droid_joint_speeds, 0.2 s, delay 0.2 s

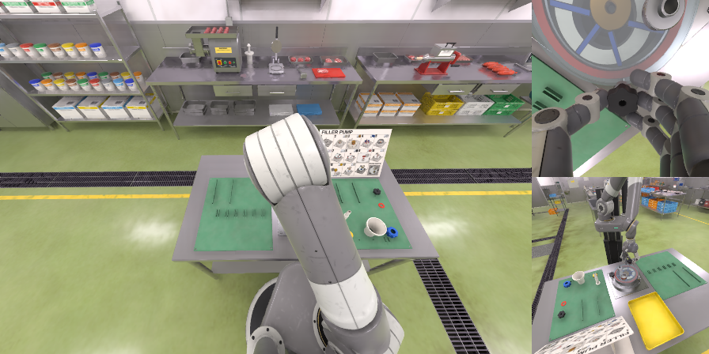R joints -69 37 -39 130 43 33 96, 388 223 116, 0 0 -100, -43 -90 0, 32, tips 0 -26 176, 30 20 177, 0 29 179, -30 20 177. Torso joints 906. Base. Camera 8 187 911, 55 25 -80, 41 -91 0

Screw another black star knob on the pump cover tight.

[-0.21, 0.13, -0.25, 0.01, 0.20, 0.18, 0.86, 0.89, 0.000, 0.000, 0.000, 0.000, 0.000, 0.000, 0.000, 0.000, 0.000, 0.000, 0.000, 0.000, 0.000, 0.000, 0.000, 0.00]
